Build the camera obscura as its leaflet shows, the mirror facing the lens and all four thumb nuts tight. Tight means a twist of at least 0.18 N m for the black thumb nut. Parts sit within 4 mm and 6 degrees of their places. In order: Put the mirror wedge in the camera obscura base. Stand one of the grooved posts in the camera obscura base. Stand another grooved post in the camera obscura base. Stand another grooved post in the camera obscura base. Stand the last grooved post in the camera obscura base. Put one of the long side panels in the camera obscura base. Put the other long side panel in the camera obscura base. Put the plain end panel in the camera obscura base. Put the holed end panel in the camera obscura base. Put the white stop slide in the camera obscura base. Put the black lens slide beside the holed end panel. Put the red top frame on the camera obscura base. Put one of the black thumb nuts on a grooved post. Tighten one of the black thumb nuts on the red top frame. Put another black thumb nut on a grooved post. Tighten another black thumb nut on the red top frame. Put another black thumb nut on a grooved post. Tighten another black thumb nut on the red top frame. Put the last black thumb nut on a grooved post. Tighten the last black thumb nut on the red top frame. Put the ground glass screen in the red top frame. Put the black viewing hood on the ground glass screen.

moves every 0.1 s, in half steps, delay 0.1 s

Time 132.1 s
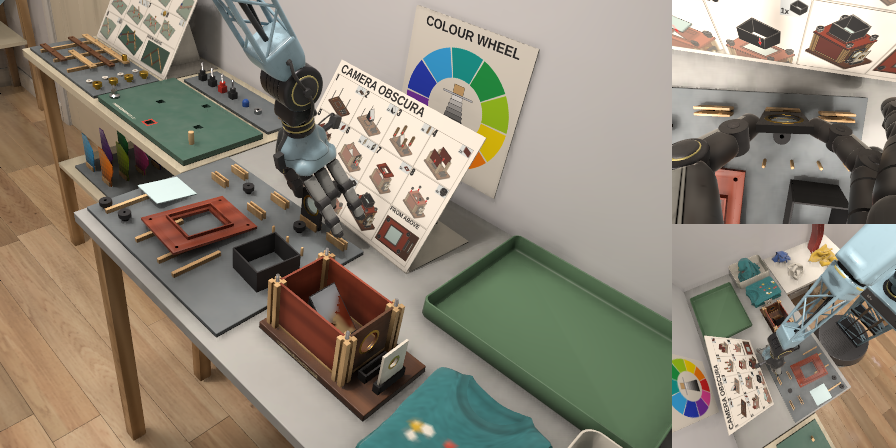C536 R506668503519597518570500429049t500463675i530604672m500535677r470604672e436511442

R500386496499498502500
R504376480499492502500i500495502r500499500
R513384460498484499500
R523410431498474499500e484450426
R527434411497468501500r500498501e491462433
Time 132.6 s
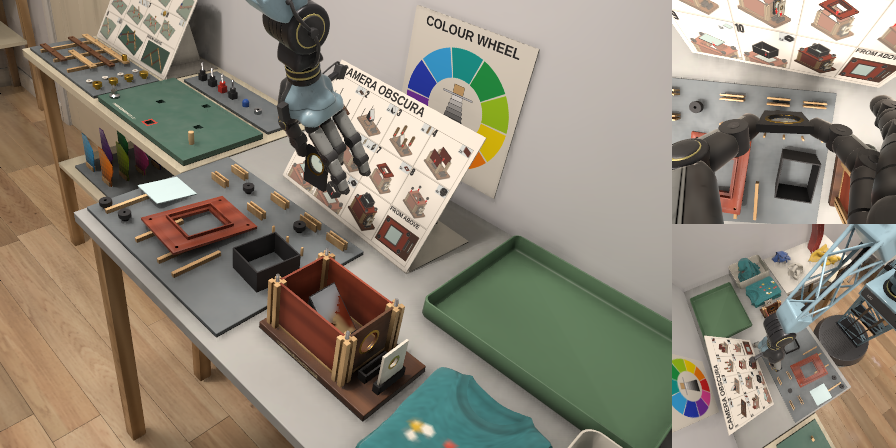C536 R507639497518596520576499435049t500463675i530595676m500535677r470599675e427495426

R531450402499464502500e494472443
R533458403500462500500r500497501e495478450
R532462405498462499500e505482443
R533468403498460499500e515488435
R533474401500458500500r500498501
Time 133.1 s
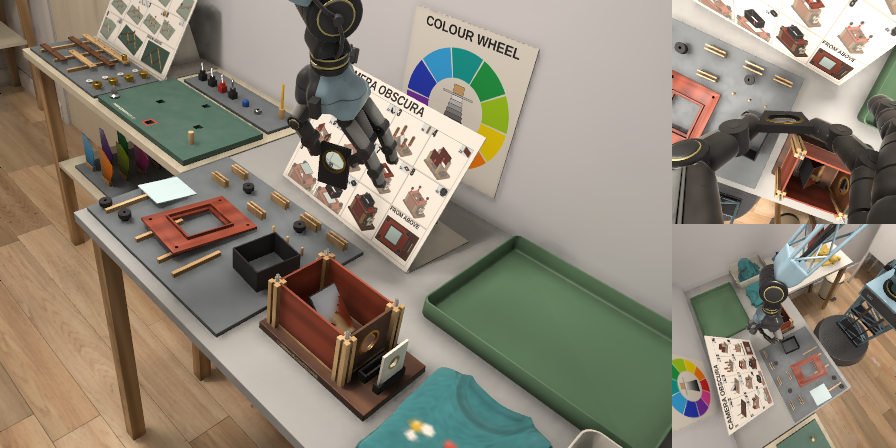C536 R515627472511597523594498465049t500463675i530595676m500535677r470596676e427489410

R534480399500458500500
R538484396498456499500
R537490392499454497500
R536502385501452498500
R535514378500452500500
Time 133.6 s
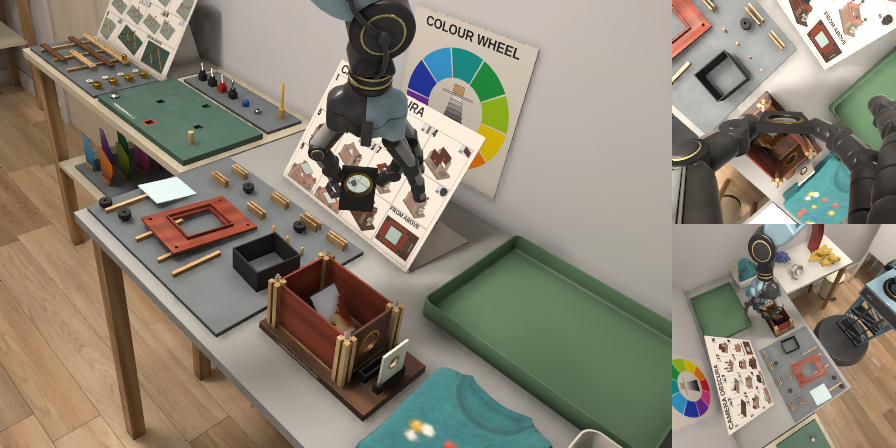C536 R525622443503597526600495507049t500463675i530595676m500535677r470594677e435490392

R535534378500450500500
R536552385501448498500
R533580401501450498500
R531602417501454498500
R524616445501458498500
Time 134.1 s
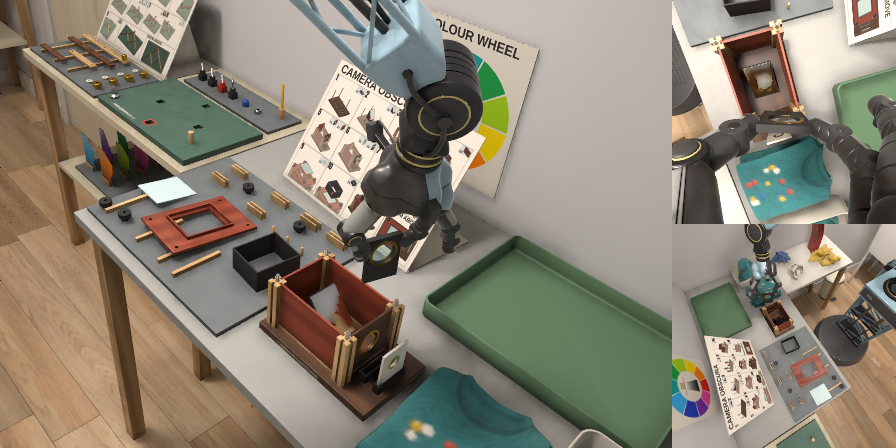C536 R533634415492596526588494548049t500463675i530595676m500535677r470594677e448498379

R512618466501464498500
R504598484499476497500
R501568494
R498534499
hold
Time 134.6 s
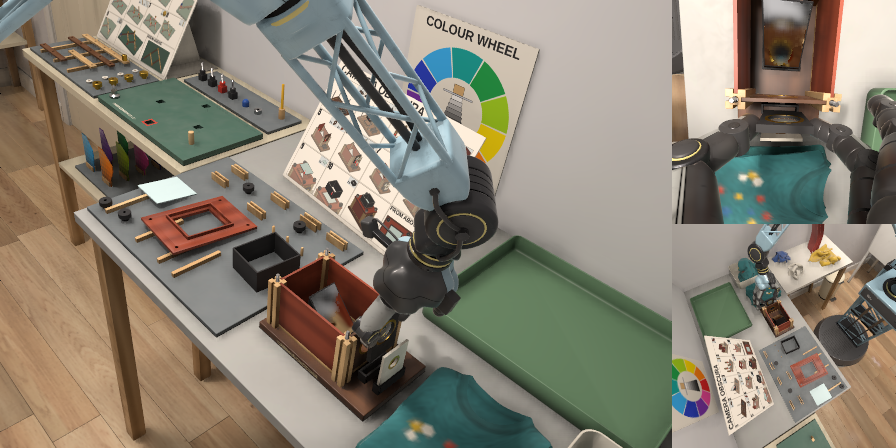C536 R537662406486596523571493570049t500463675i530595676m500535677r470594677e465515373

R500500500
hold
hold
R498504499501498498500
R497508501
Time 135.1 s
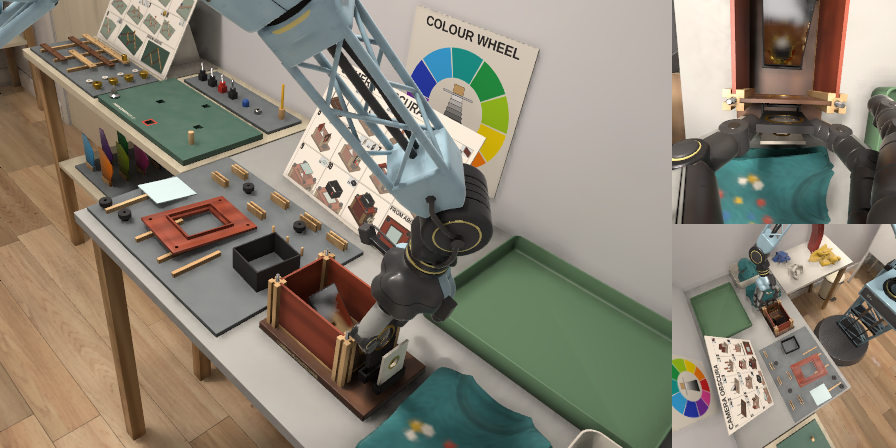C536 R537663406487596523571493570049t500463675i530595676m500535677r470594677e465515373

R497510501503498499500
R497512501503500497500
R496510498
R496506498
R497504501
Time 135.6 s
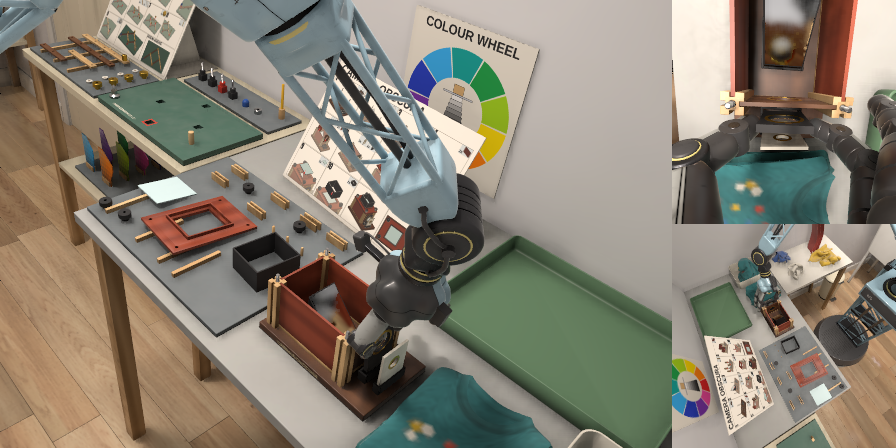C536 R536666406489596525571490570049t500463675i530595676m500535677r470594677e465516371

R499504502
R500502500
hold
R501500498
R498502499
R496502498500498500500
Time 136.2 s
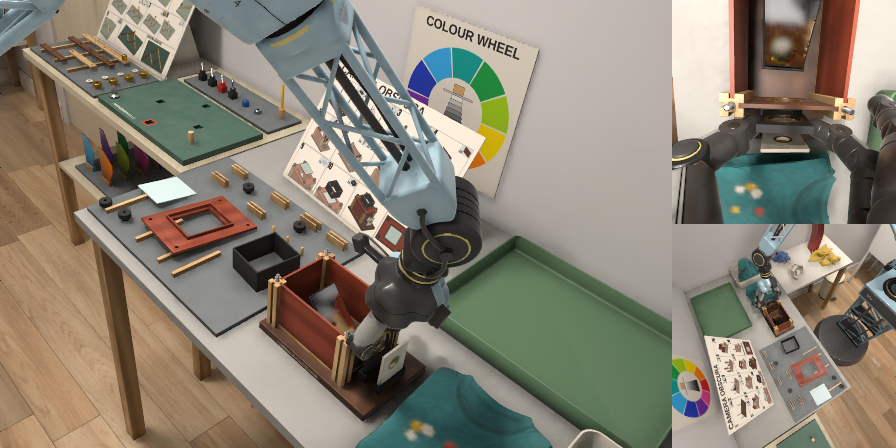C536 R536666406489596525571490570049t500463675i530595676m500535677r470594677e466516371

R496502498
R500502500497500503500
R503502503494500504500
R504504506493500506500
R504506506492500508500
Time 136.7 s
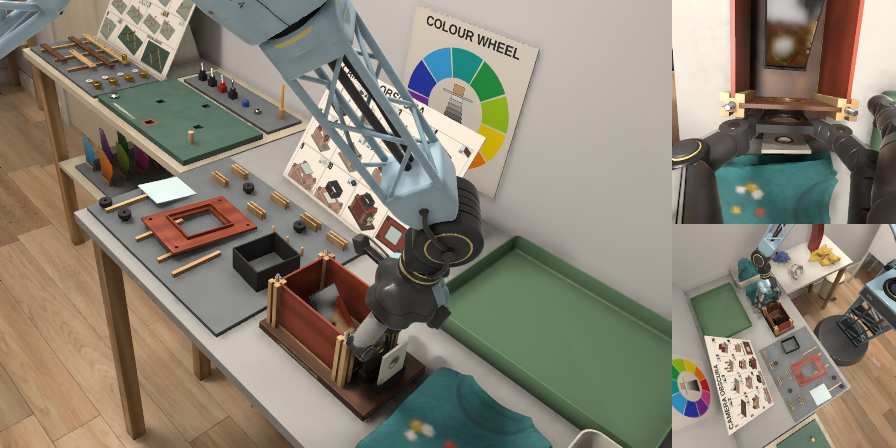C536 R536667407487597522571494571049t500463675i530595676m500535677r470594677e467518374

R505508504
R501510503
R498512499
R501512498
R500508500
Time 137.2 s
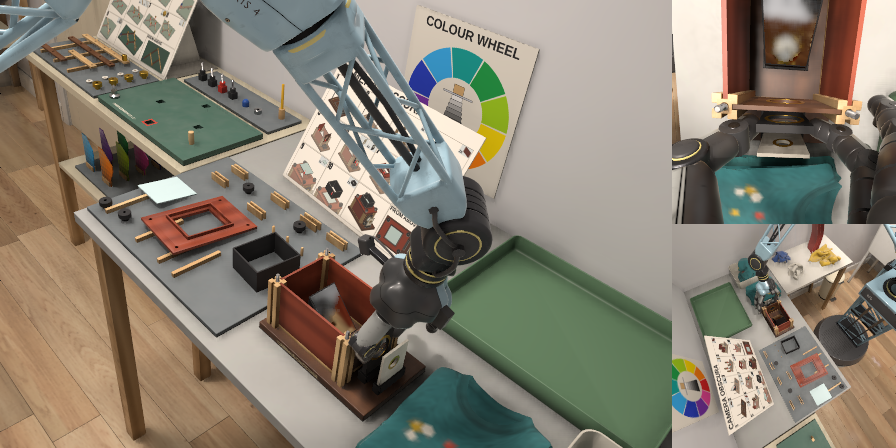C536 R536669407484597519571498571049t500463675i530595676m500535677r470594677e468520376

hold
R500500500
R500500500
hold
Rt500515497m500476494
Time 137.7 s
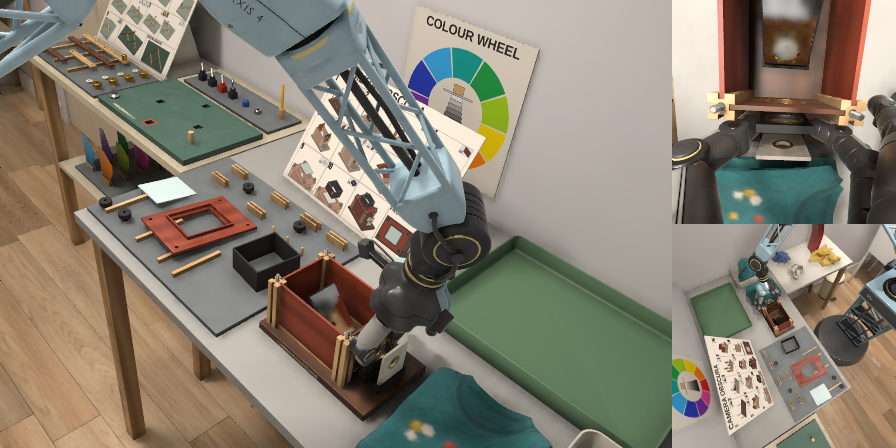C536 R536671407484597519571498571049t500463675i530595676m500535677r470594677e469520376

R500502500t500499500m500499500
Rm500501500
R498502499
Rt500500499
Rt500499500m500499500
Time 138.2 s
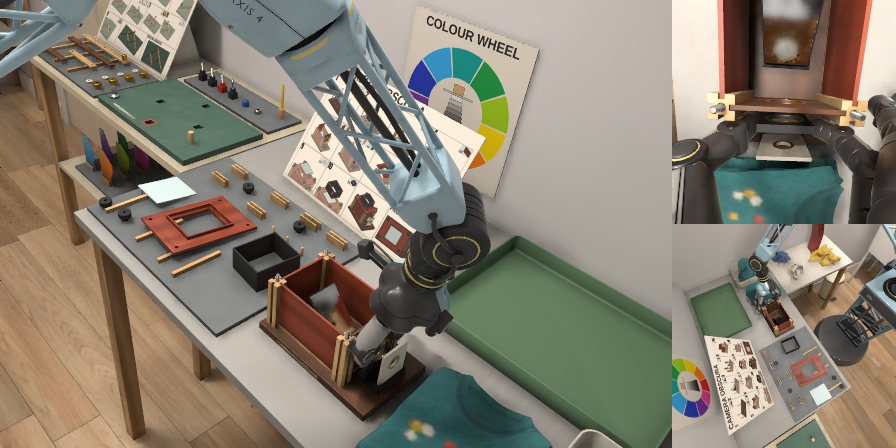C536 R536671407484597519571498571054t500461675i530595676m500538677r470594677e469521376

R500492500t500495500i500502499m500503500r500502499
R500476500t500492500i500515492m500506500r500516491
R498454499t500493500i500517491r500523487
R497436501t500496501i500516490m500503501r500523485
R499436502t500499501i500515489r500515489
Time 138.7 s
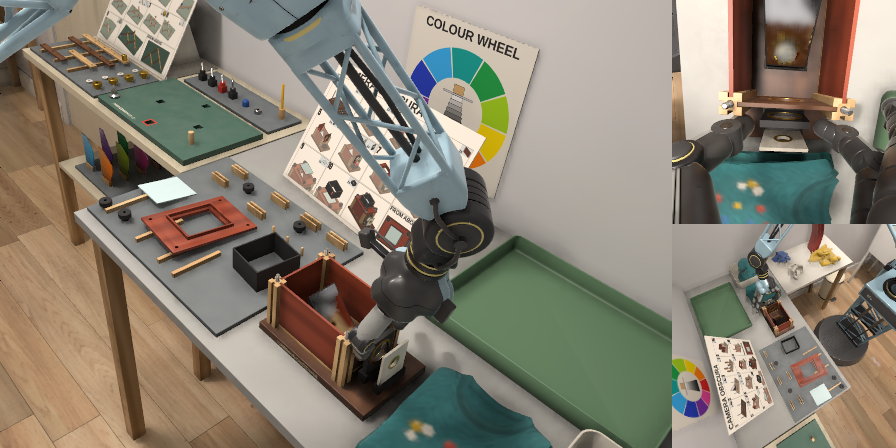C536 R536662407484597519571497571066t500454675i530610668m500544678r470616664e465515376

R500448500i500513490r500506495
R500468500i500509493r500507494
R500488500i500505496r500505496
Ri500503498r500504496
hold
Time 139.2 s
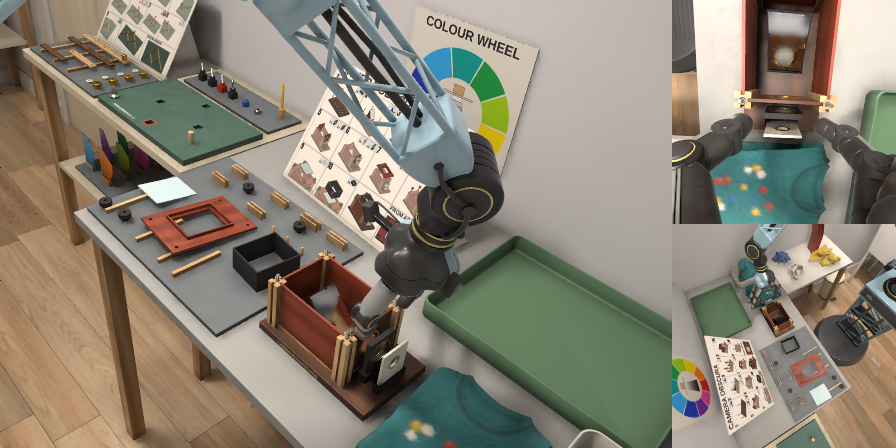C536 R536655407484597519571498571066t500454676i530624657m500544678r470623659e462511376

hold
Rt500498501i500498502m500502501r500500501
Rt500486504i500490508m500513503r500491507
Rt500469504i500479515m500527503r500479515
Rt500458500i500477516m500540500r500473518
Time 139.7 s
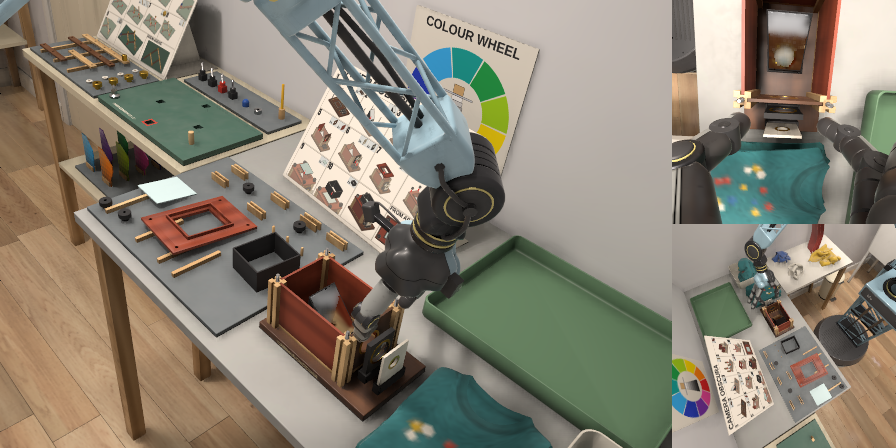C536 R536655407484597519571498571091t500442680i530615665m500556682r470613666e462512376

Rt500469497i500476513m500530497r500482510
Rt500483497i500483508m500519496r500493503
Rt500489496m500509497r500501498
Rt500493498
Rt500496498r500506496
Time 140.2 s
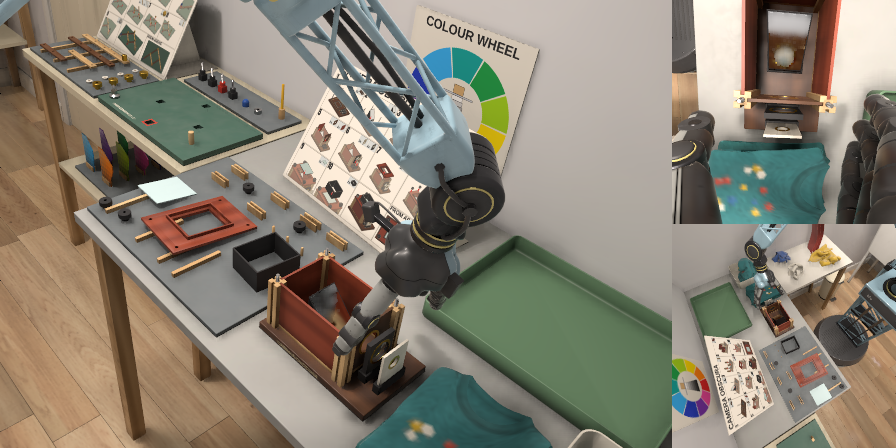C536 R536655407484597519571498571152t500408676i530591678m500590678r470589681e462512376

R493494506500504500500t500502499i500496500m500496500r500498497
R482484516500510500500t500507500i500493500m500492500r500494498
R460478537499520497500t500509500i500490500m500490500r500490498
R435478561495532496500t500510500i500490500m500490500r500493498
R414482579493542495500t500510500i500490500m500490500r500493499
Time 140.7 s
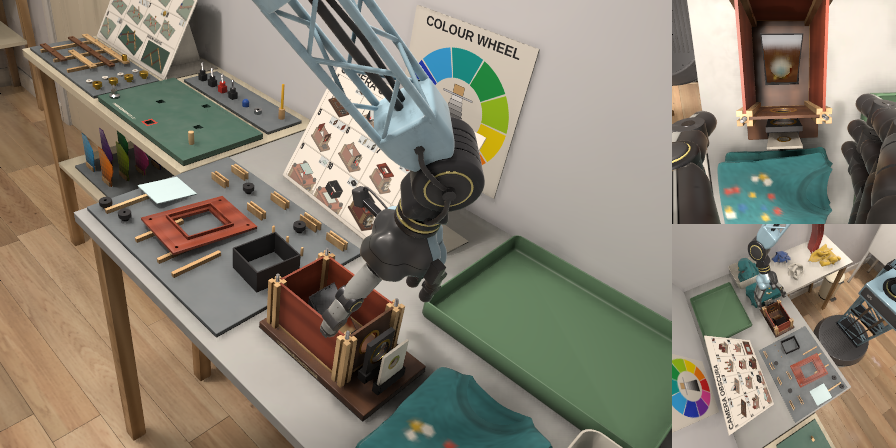C536 R530652412487597520578497562142t500415676i530582678m500581678r470581679e458507378

R403486585493548495500t500508500i500490500m500489500r500492500
R405492579493550497500t500507500i500489500m500489500r500490500
R417496571494546498500t500506500i500489500m500489500r500490500
R429500565494542498500t500507499i500489500m500489500r500490499
R434502559494542499500t500507499i500489500m500489500r500490500e454478548
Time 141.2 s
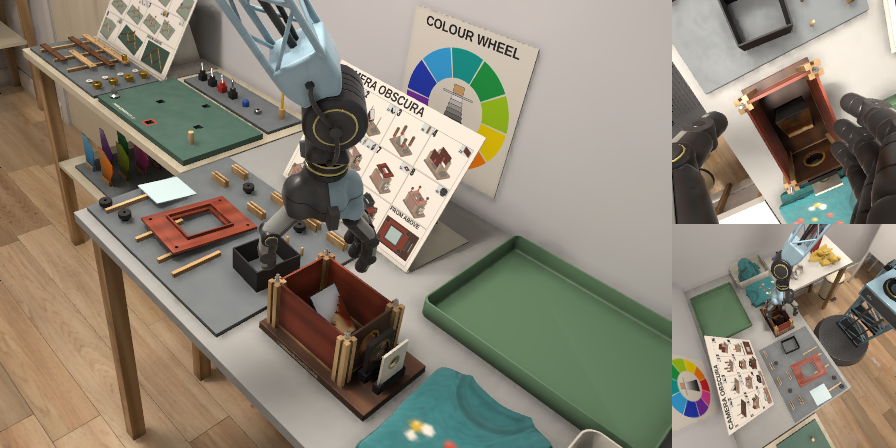C536 R506649433500598518597496522114t500427677i530565678m500564678r470567679e439493395

R436502558494540499500t500508499i500488500m500489500r500489500e463482536
R439504557494538499500t500509500i500488500m500489500r500489500e467486532
R439506557494538499500t500509500i500488500m500488500r500489500e469492537
R438510558493538501500t500510500i500489500m500488500r500489500e471494542
R440510559493538501500t500510500i500489500m500488500r500488500e472498545
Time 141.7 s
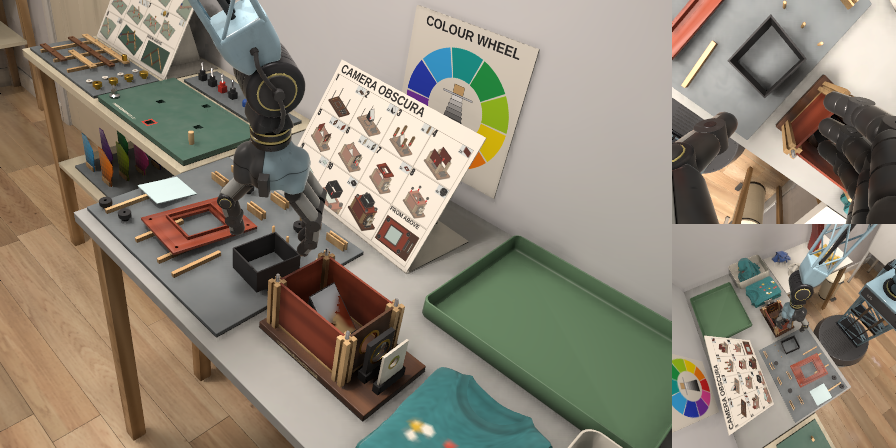C536 R489651449506599511599496485086t500438676i530548678m500547678r470551678e428488406

R441514557495538502500t500510500i500488500m500489500r500488500e476502546
R438516558495538502500t500510500i500495500m500495500r500488500e479504545
R436520560495538502500t500511500i500495500m500495500r500495500e482506547
R436524560495538502500t500511500i500497500r500495500e486512548
R436530558495536502500t500512500m500498500e488516554
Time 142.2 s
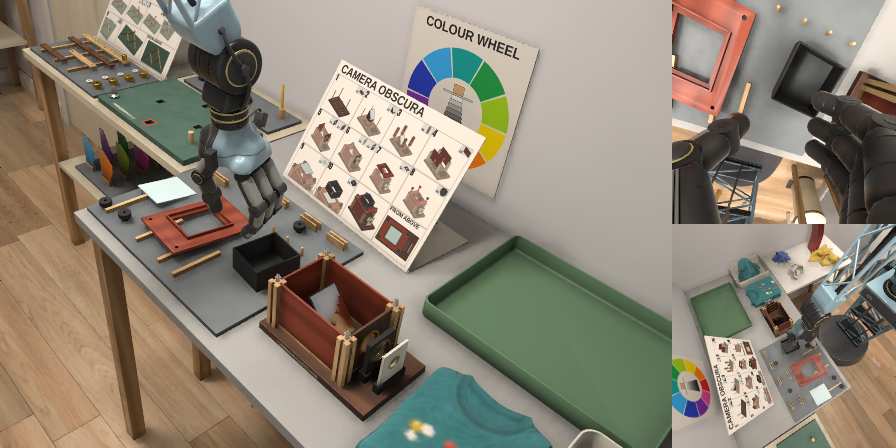C536 R471656466506600502585496448058t500454676i530536678m500535678r470537678e421489421

R435534557495536502500t500503499i500497499m500497499r500496499e483520565
R436546558495538502500t500501500i500499500m500500499r500499500
R439562557496538505500t500502500
R456566542497526503500t500502500m500500501r500499500
R476556520499512502500t500511498i500495499m500495500r500494499
